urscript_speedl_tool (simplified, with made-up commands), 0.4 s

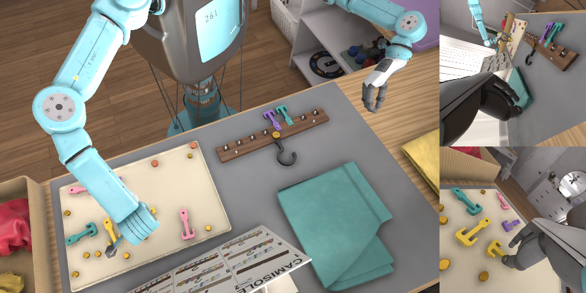R -272 830 253, 0 100 0, -55 0 84, 11, tips 15 28 124, 15 65 126, 7 43 74. L 422 734 539, 18 86 -47, 86 10 51, 10, tips 15 -34 124, 21 -59 125, 4 -59 125. Base. Camera 880, -4 87 49, 100 5 0

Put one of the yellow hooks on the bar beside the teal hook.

right: speedl(in_tool([0.001, 0.000, 0.006, 0.00, 0.00, 0.00]), a=5)
right: rq_move(227)
right: set_thumb([0.000, 0.000, 0.000])
right: set_index([0.000, 0.000, 0.000])
right: set_middle([0.000, 0.000, 0.000])
left: speedl(in_tool([0.000, 0.000, 0.000, 0.00, 0.00, 0.00]), a=5)
left: rq_move(227)
left: set_thumb([0.000, 0.000, 0.000])
left: set_index([0.000, 0.000, 0.000])
left: set_middle([0.000, 0.000, 0.000])
set_base([0.000, 0.000, 0.000])
